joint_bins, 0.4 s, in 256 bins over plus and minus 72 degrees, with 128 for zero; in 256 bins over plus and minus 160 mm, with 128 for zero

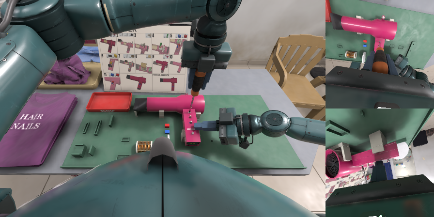R joints 60 74 -95 125 131 -17 -76, 354 -124 93, 24 86 -46, -96 27 0, 0. L joints 99 -4 -88 77 98 -93 -104, 421 -104 228, 1 0 -100, -9 -100 0, 29. Torso joints 407. Base. Head 0 52. Camera 104 0 508, 62 0 -78, 0 -100 0

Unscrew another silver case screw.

128 128 128 128 128 128 128 0 131 128 124 127 133 131 217 0 128 128 128 128 128 128
